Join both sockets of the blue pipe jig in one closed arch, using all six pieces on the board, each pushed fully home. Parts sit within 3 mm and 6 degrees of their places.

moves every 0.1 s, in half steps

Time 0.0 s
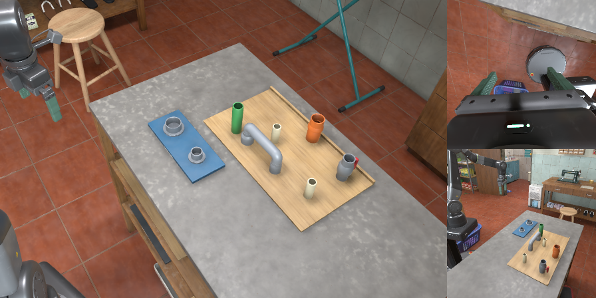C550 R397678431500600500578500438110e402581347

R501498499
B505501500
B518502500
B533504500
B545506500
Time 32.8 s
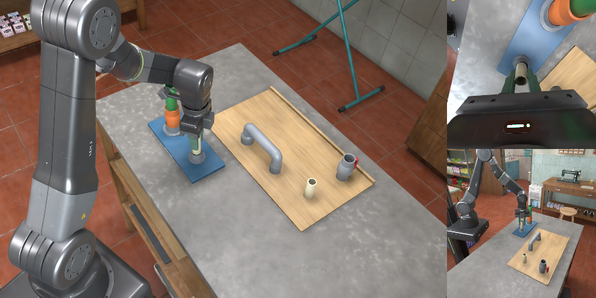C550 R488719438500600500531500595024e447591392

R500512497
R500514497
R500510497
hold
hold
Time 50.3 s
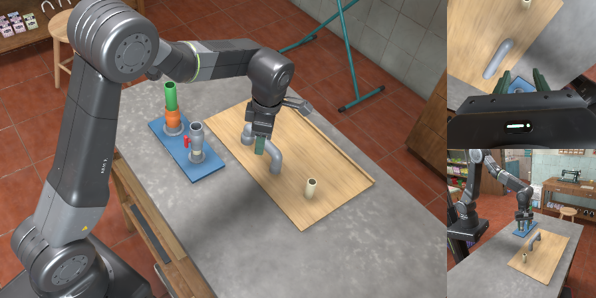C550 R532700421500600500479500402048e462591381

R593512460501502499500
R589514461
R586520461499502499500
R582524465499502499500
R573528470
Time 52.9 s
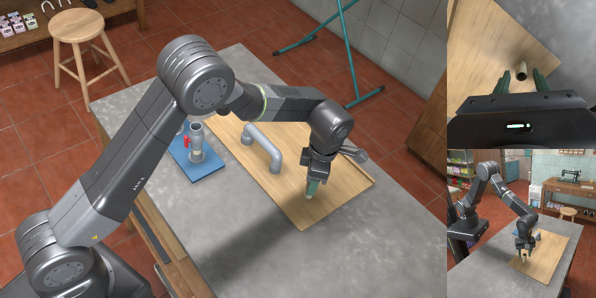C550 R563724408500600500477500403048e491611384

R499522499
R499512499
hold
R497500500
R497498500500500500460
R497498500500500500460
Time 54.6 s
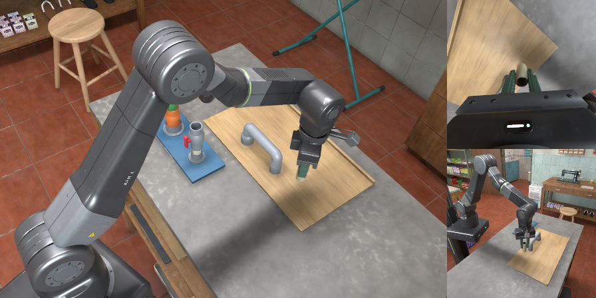C550 R554709412500600500476500403024e483603383

R418434532500504500500
R412440535
R412448535500502500500
R411454534500504500500
R410458535
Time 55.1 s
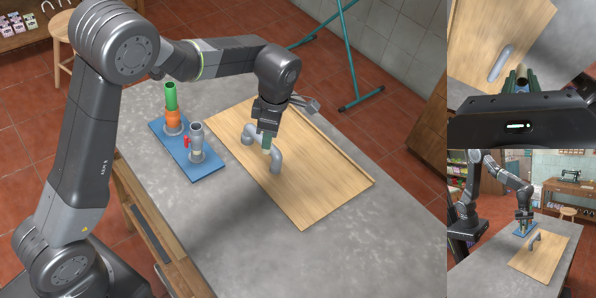C550 R533696421501600500473500404024e463591380

R409460538501504501500
R408460536
R407460535500502503500
R404462535499504501500
R404466535500504500500
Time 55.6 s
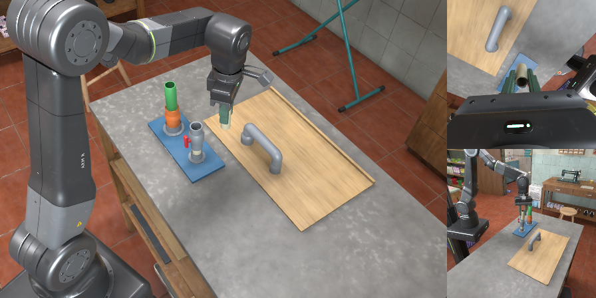C550 R504684432501600499469499405024e446584375

R411474534
R423486528501502501500
R444502519
R466516510
R483522505
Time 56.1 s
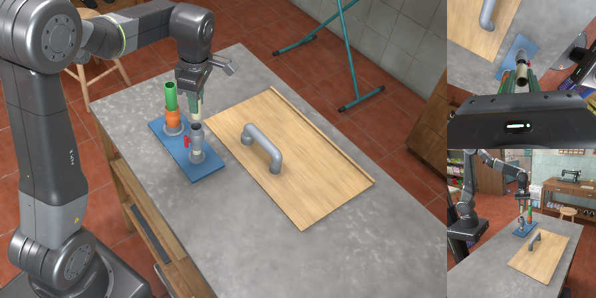C550 R488684438500600500468500405024e438582373

R494520500
R499512499
hold
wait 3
R500500497
R502500496
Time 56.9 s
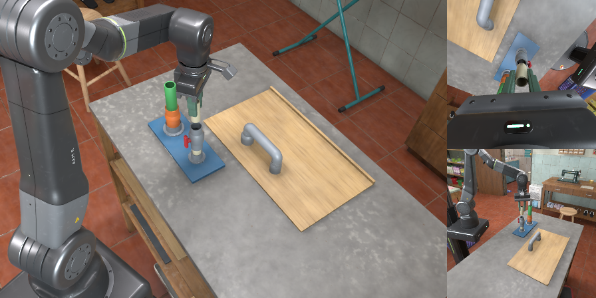C550 R488686438500600500468500405024e439583374

hold
hold
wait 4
R500510500
R500520500
R500520500
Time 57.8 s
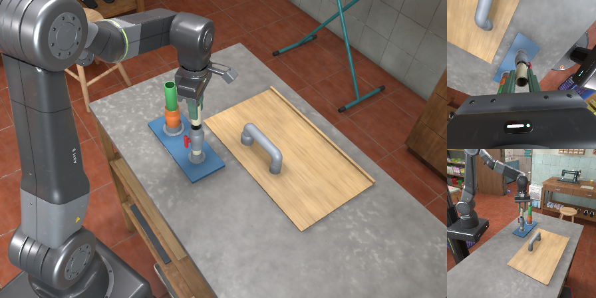C550 R488689438500600500468500405024e439583375

R499514499
R499512499
R497510500
R499510499
R500512497
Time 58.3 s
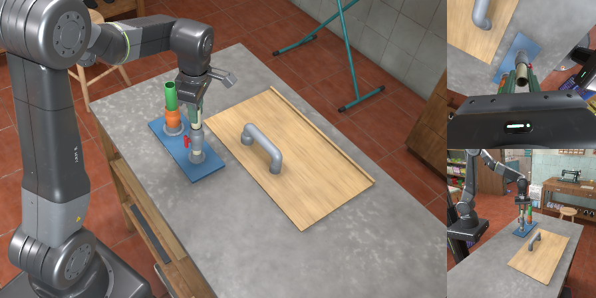C550 R488693438500600500468500405024e440584377

R500514497
R499514499
hold
hold
hold
R499506499
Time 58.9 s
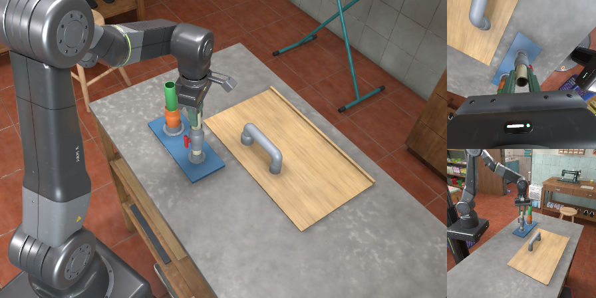C550 R488695438500600500468500405024e441584378

R499514499
R499516499
R499512496
R499508496
R500508497500500500524
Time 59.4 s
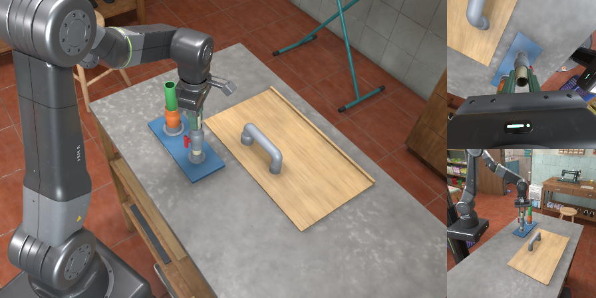C550 R488698438500600501468501405024e441585379

hold
R499510499
hold
R499494499
R499480499
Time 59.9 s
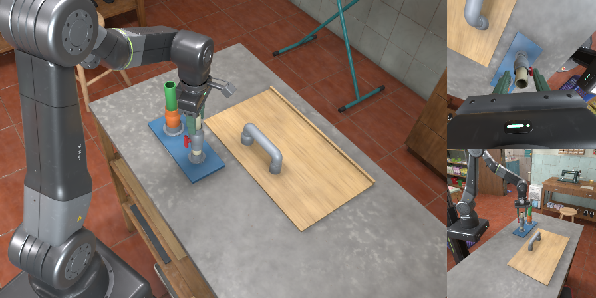C550 R488699438500600500468500405048e442585380

R500466500
R506454497
R517450498499502499500
R537458501496510493500
R554472502493518487503
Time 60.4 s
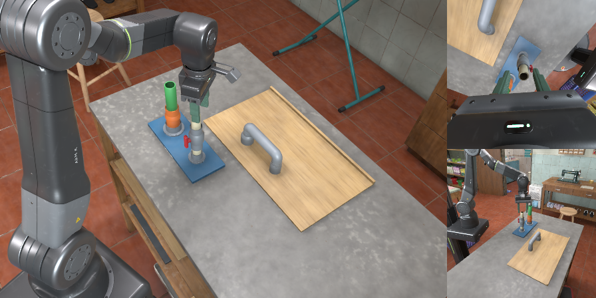C550 R491689439501600500467500406048e441584376

R566486504493524484500
R573496505492528483500
R576504506489528480500
R575508504489528480500
R572514504488528481500
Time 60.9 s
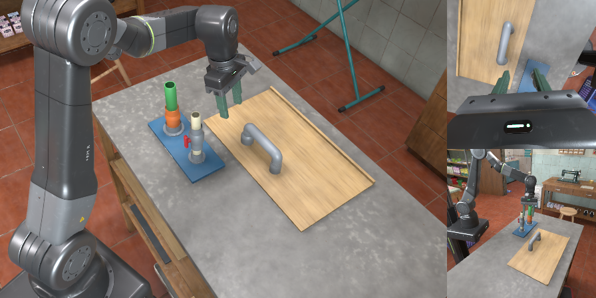C550 R512687440517598487442500418051e448589385

R573518503486528483500
R569526501486528483500
R562534499485526484500
R551544499484526485500
R543552499485526487500
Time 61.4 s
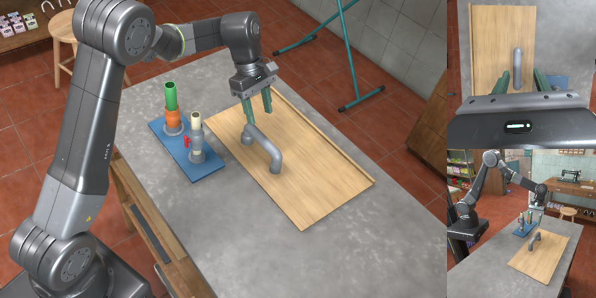C550 R531696441526591468423499437051e460601400

R527554497490518490500
R513550496496508496500
R503536497499502499500
R499524499
R499510499
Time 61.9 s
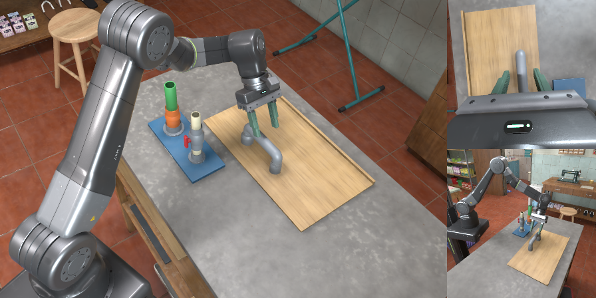C550 R535708441526588461417500444051e465608407

hold
hold
hold
R500514500
R501532499
R501544499
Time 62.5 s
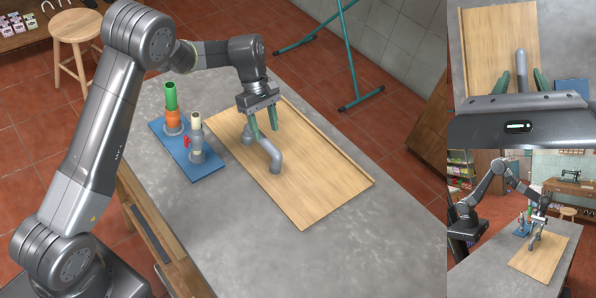C550 R535712441526588461417500444051e466610409

R501546499
R499542499
R499532499
R499520499
R499512499
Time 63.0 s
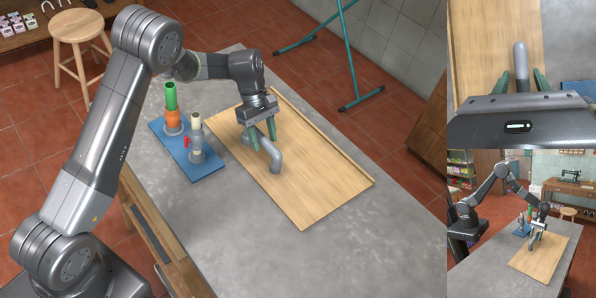C550 R535723441526588461417500444051e469615412

hold
R500500500
R500498500500498500460
R499498499500498500460
R499498499500500500460
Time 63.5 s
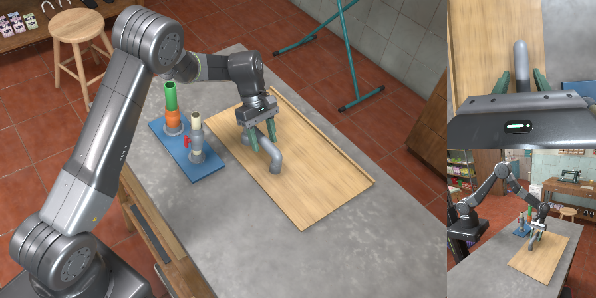C550 R535723441527588461418500443051e469615412

hold
hold
R499498499501500499470
R499496499
R500480497500500500500
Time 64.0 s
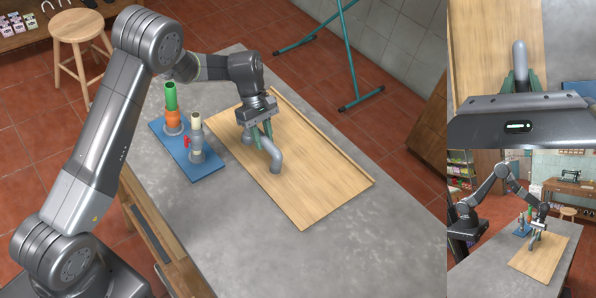C550 R535723441527588461418500443028e469615412

R497460497
R487438498
R474422502
R457414507
R443414509
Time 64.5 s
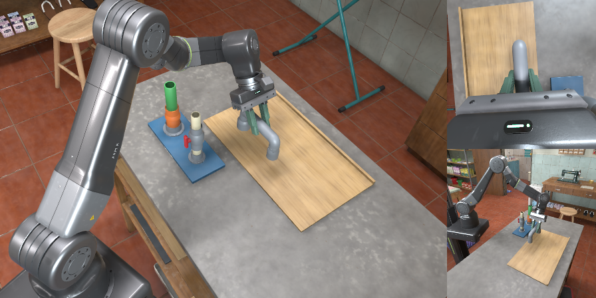C550 R530706442527588461418500443028e462606406

R433418510
R427422510
R425426510
R422430510
R418434511
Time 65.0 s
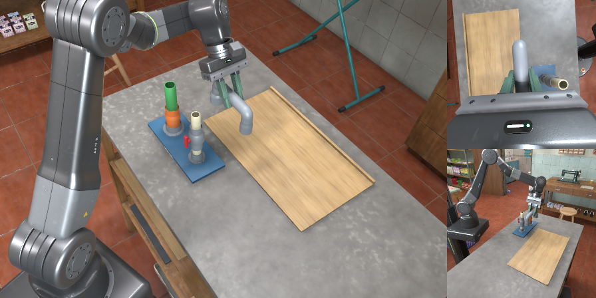C550 R510685445527588461418500443028e447595398

R416438513
R416442513500502500500
R416446513
R425458510
R437472509
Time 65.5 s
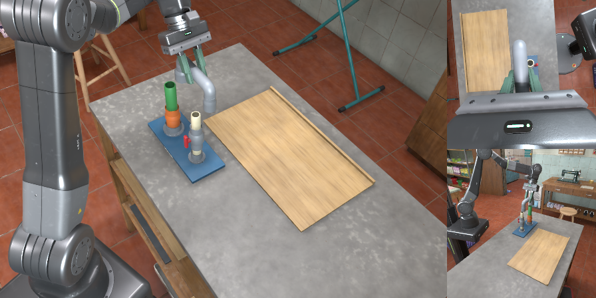C550 R487670449527588461417501444028e436589392

R454490507
R469508505
R484516501
R494516497
R500510497
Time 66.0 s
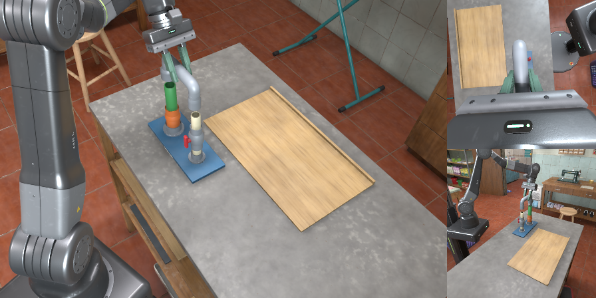C550 R480671450527588461417500444028e433589392

hold
R500498497
hold
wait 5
R500508497
R502520496503500500500
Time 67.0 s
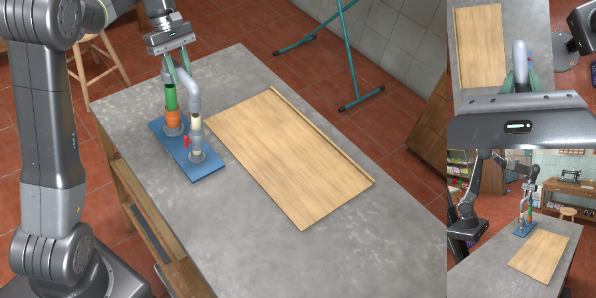C550 R480673450527588461417500444028e433589392

R502520496
R502514496
R500512497
R499510499
R497508497
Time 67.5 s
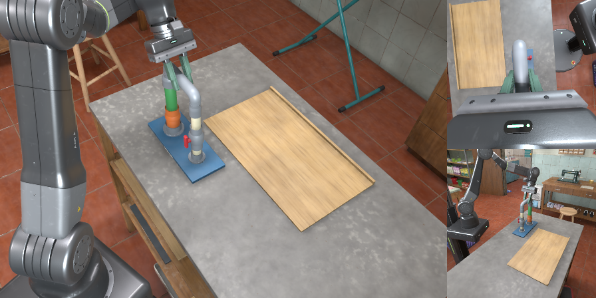C550 R480678450527589462417501444028e433590393

R499508496
R500510497
R501510499
hold
hold
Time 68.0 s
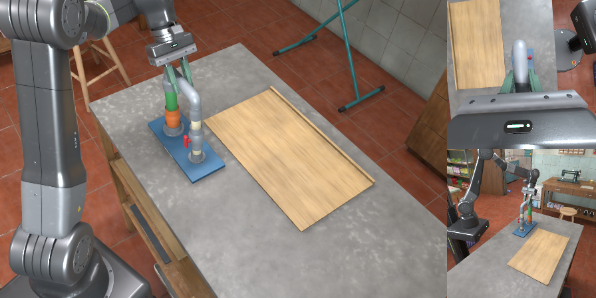C550 R480680450527589462417501444028e434590394

hold
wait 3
R500506497
R499514496
R499518499
R499516499
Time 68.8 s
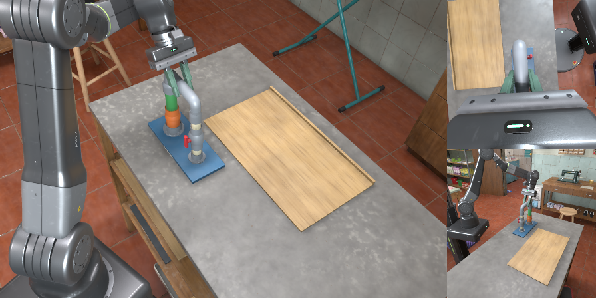C550 R480683450527588462417501444028e434591395

R500512497
R499512496
hold
R500514497
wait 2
R500514497500500500534
hold
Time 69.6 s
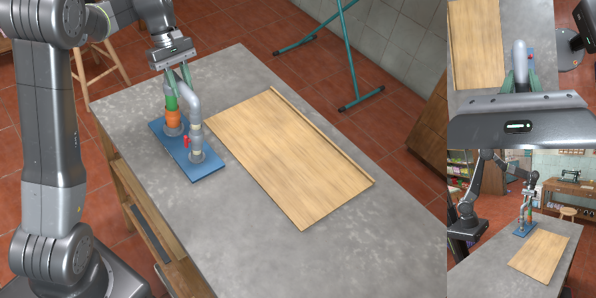C550 R480683450527588462417502444028e434591396

hold
hold
hold
hold
R500494497
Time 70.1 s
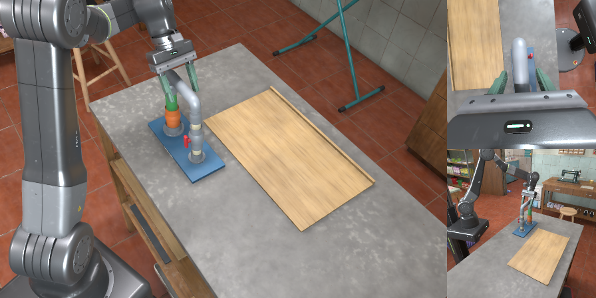C550 R480685450527588462417501444062e434591396

R500484497
R500468497
R500450497
R499436496
R500430494
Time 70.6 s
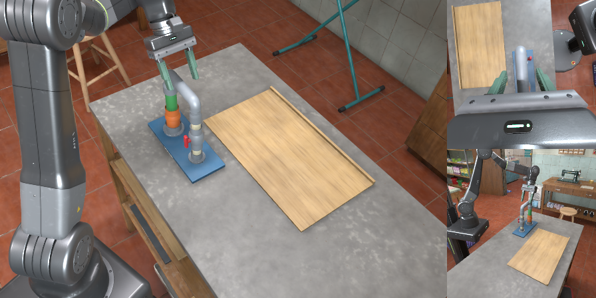C550 R480675450527588462417501444062e433589392

R500432494
R500442497
R499454499
R499472499
R500484497
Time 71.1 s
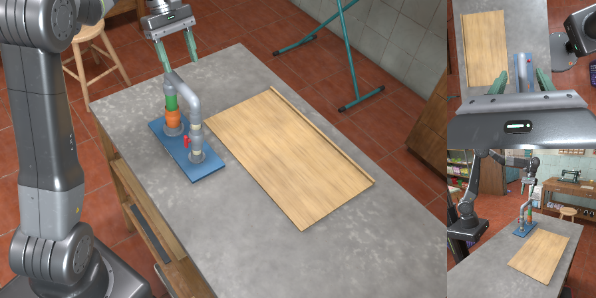C550 R480661450527588462417501444062e432587388

hold
hold
hold
hold
hold
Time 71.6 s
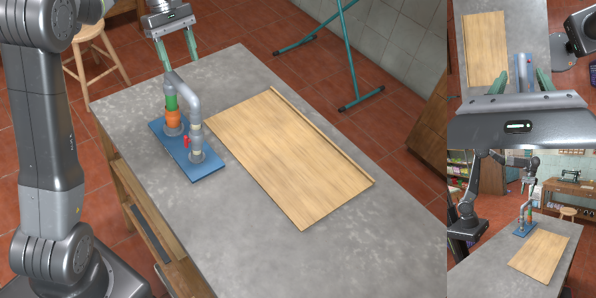C550 R480660450527588462417501444062e432587388

hold
hold
hold
hold
hold
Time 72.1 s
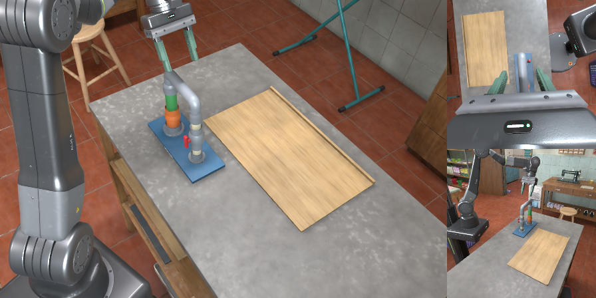C550 R480660450527588462417501444062e432587388

done
